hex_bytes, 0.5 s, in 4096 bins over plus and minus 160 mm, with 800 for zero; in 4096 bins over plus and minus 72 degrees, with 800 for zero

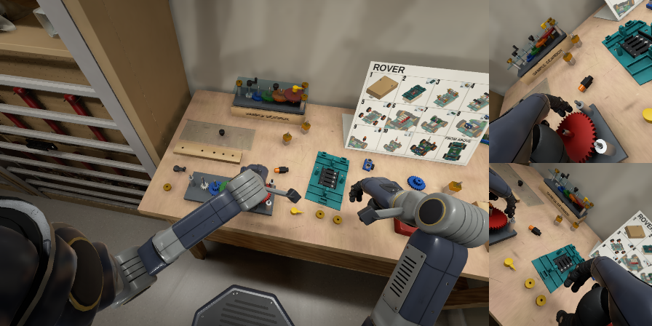R 290 541 241, 0 100 0, -5 0 100, 36, tips 15 21 124, 24 72 126, 6 72 125, -10 40 66, -21 39 59. L 42 628 334, 0 100 0, -21 0 -98, 90, tips 15 5 124, 24 -99 125, 6 -100 125, -10 -40 66, -21 -39 60. Base. Head 12 55. Camera 685, 0 82 57, 100 0 0

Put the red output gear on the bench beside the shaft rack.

800800800800800800A008008008008008008008008008008008008008008008008008008008008008005C880177B8078008658028018627F6800800800800800800800800800800800
